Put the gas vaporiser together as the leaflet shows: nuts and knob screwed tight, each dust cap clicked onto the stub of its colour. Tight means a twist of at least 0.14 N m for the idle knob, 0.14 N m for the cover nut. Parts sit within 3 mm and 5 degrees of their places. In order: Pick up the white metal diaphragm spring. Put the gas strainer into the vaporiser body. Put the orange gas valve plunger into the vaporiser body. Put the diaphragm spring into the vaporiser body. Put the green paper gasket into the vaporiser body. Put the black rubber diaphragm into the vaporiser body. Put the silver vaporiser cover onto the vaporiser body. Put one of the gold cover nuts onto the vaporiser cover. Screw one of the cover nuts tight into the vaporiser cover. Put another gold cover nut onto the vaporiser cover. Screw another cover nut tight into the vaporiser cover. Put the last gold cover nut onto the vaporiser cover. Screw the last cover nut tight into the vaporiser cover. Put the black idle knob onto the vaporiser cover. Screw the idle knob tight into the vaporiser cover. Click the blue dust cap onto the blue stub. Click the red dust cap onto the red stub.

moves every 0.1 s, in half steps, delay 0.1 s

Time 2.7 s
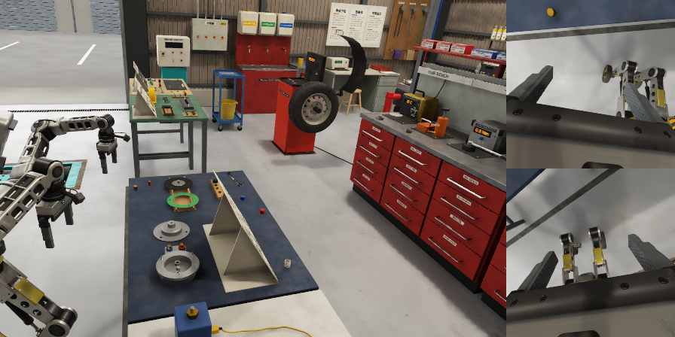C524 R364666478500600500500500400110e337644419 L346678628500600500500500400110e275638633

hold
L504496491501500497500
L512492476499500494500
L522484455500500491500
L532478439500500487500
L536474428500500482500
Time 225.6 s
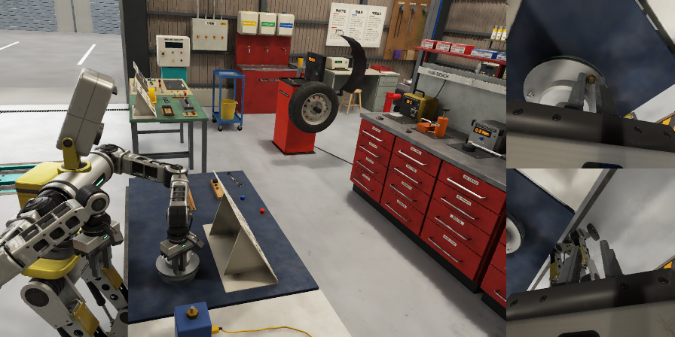C524 R410665440500600500461500408029e361641396 L450706491501600500430500428013e434652561

hold
L501500502500510500500
L500502500500544500500
L500502500500576500500
L500502500500590500500e501490502
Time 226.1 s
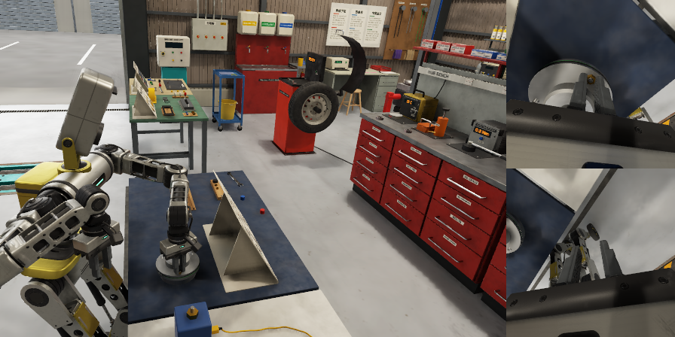C524 R410665440500600500461500408029e361641396 L450706491501600500417500445012e434652561

L500502500500594500500
L500502500502594499500
L498500501502584499515
L498500501500552500506
hold
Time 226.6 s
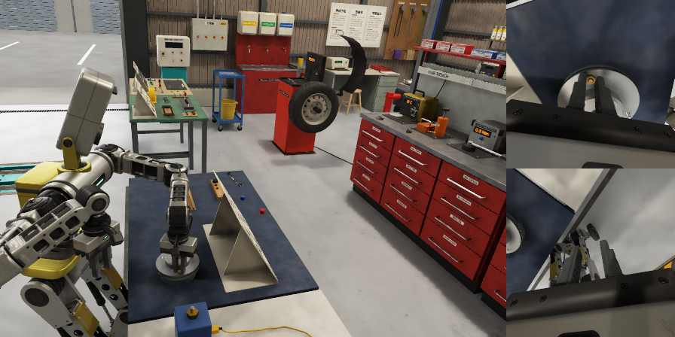C524 R410665440500600500461500408029e361641396 L450706491501600500402501522027e434651561

hold
L500500500500490500500
L500500500500458500500
L500498500500424500500
L502498499500408500500e500496500
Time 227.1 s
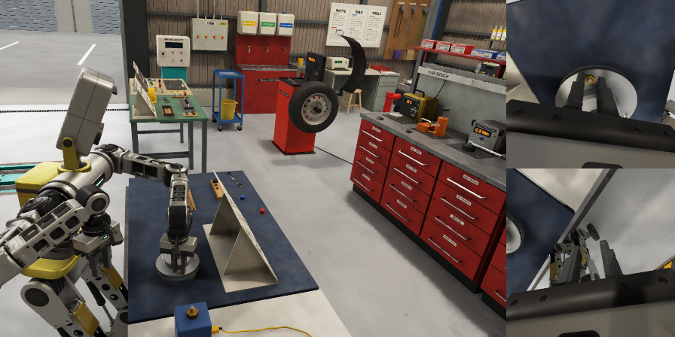C524 R410665440500600500461500408029e361641396 L450706491501600500400501504018e434651562

L502500499500406500500
L502500499500406500500
L500500500500414500500
L500500500500448500500
hold
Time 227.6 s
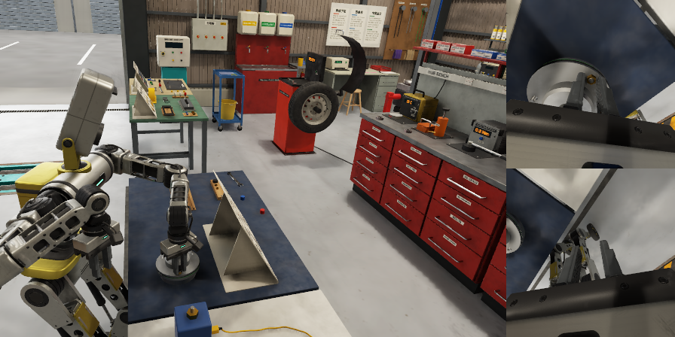C524 R410665440500600500461500408029e362641396 L451706491501600500428501430018e434652561

hold
L500500500500500500491
hold
hold
hold
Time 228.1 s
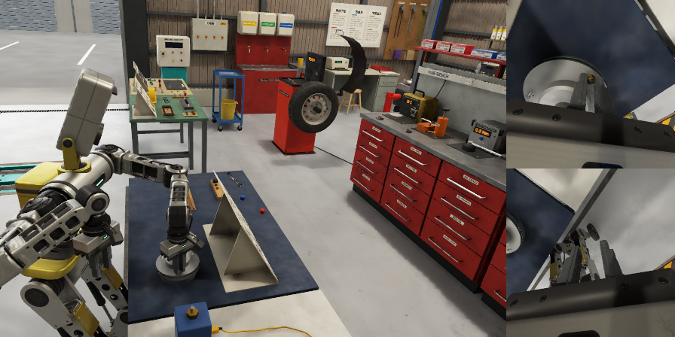C524 R410665440500600500461500408029e362641396 L450706491501600500431501428012e434652561

L501500502500510500500
L501500502500544500500
L501502502500576500500
L501502502500590500500e501494502
L501502502500594500500
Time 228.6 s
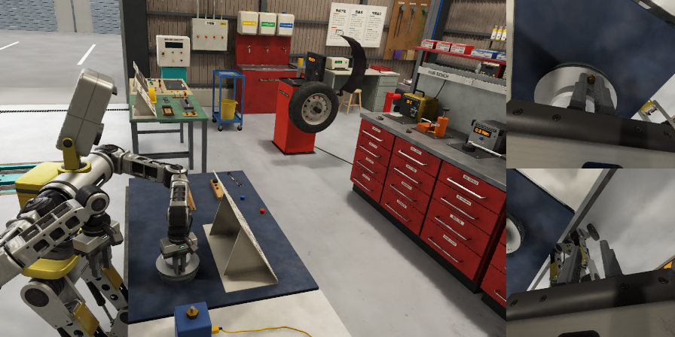C524 R409665440500600500461500408029e362641396 L450706491500600500409500459012e434652561

L498502501502594499500
L498502501502584499500
L498502501502552499500
hold
hold
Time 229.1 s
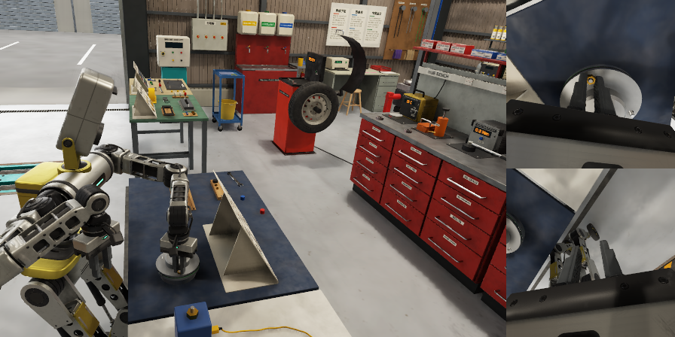C524 R410665440500600500461500408029e361641396 L450706491501600500403501524012e434651561

L498502501501500502506
hold
hold
L498498501500474500500e501494502
L499498498500438500500
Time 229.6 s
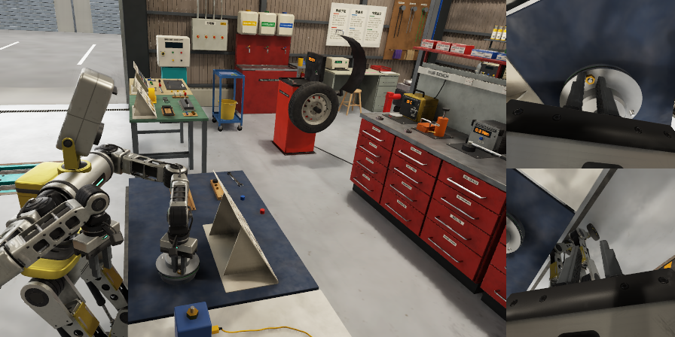C524 R410665440500600500461500408029e361641396 L450706491500600500403500523018e434651561

L500498500499414498500
L499500498500406500500
L500500500500406500500e500500500
L499500498500408500500
L500500500500430500500
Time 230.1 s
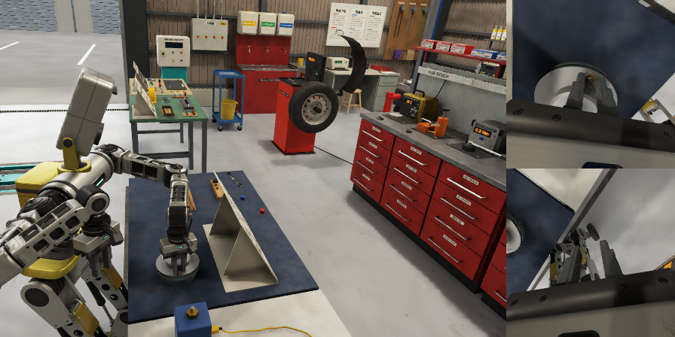C524 R410665440500600500461500408029e361641396 L450706491501600500416501446018e434652561

L500500500500468500500
L500500500500492500500
L500500500500500500491
hold
hold
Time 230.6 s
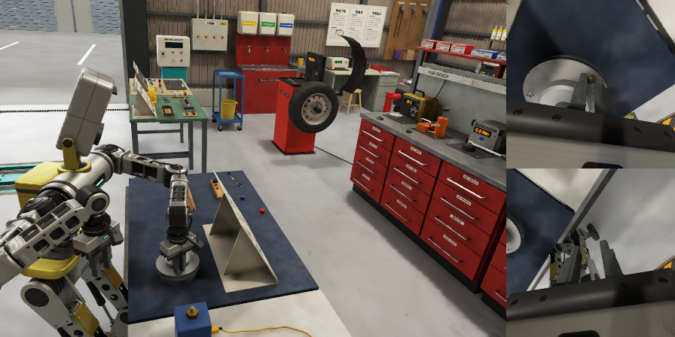C524 R410665440500600500461500408029e362641396 L450706491501600501430501428012e434652561

L500500500500524500500
L500502500500562500500
L500502500500586500500
L499502498500594500500e501492497
L499502498500594500500
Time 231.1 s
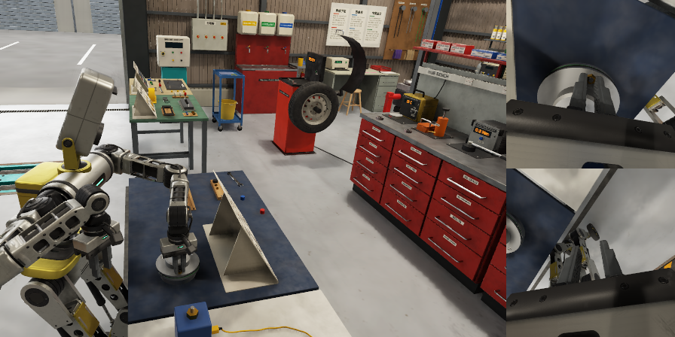C524 R410665440500600500461500408029e362641396 L450706491501600500405501467012e434652561

L500502500500594500506
L500502500500570500500
L500502500500532500500
L500500500500484500500
L500500500500438500500
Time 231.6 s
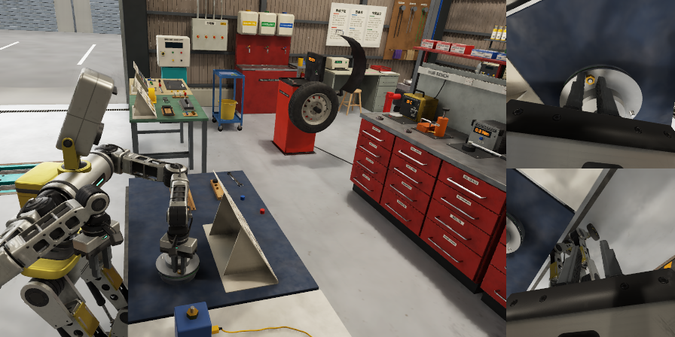C524 R410665440500600500461500408029e361641396 L450706491501600500403501523018e434651562

L500498500500412500500e500498500
L500498500500406500500
L500498500500406500500
L500500500500406500500
L500500500500430500500e500498500
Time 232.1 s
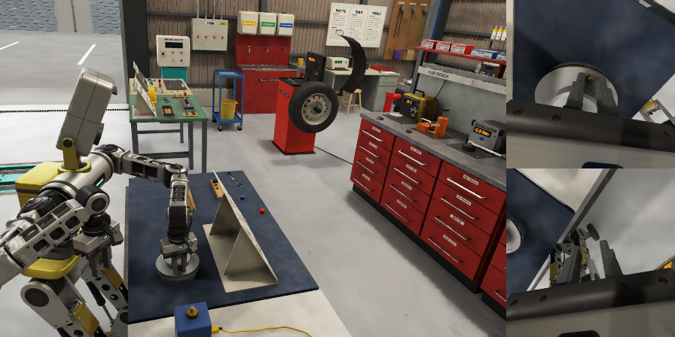C524 R410665440500600500461500408029e362641396 L450706491501600500416501446018e434652561

L500500500498468501500
hold
L500500500500500500491
hold
hold
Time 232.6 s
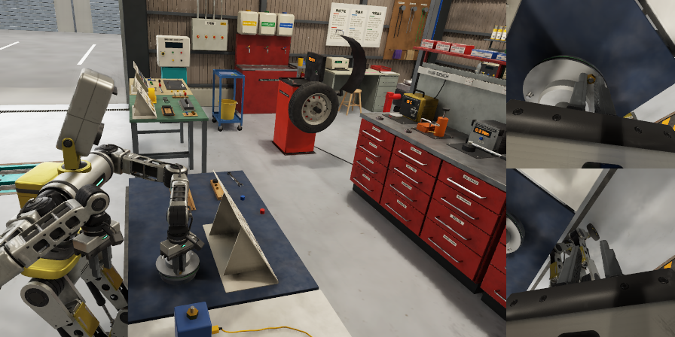C524 R410665440500600500461500408029e362641396 L450706491500600500431500428013e434652562

L500500500500526500500
L501502502500562500500
L501502502500586500500
L500502500500592500500
L500502500502594499500
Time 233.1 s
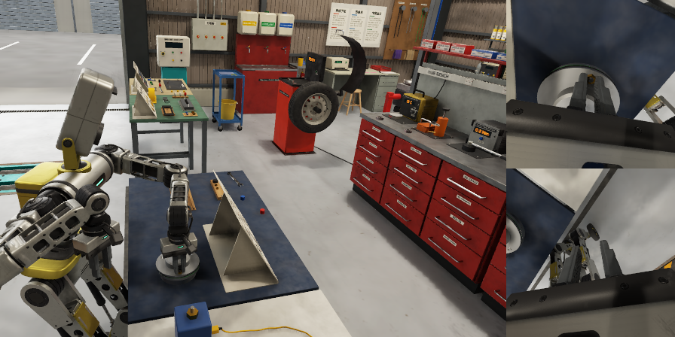C524 R410665440500600500461500408029e362641396 L450706491501600500405500468012e434652562

L500502500502594499506e500492496
L498502501500570500500
L500500500500532500500
L500500500500484500500
L499498498500438500500
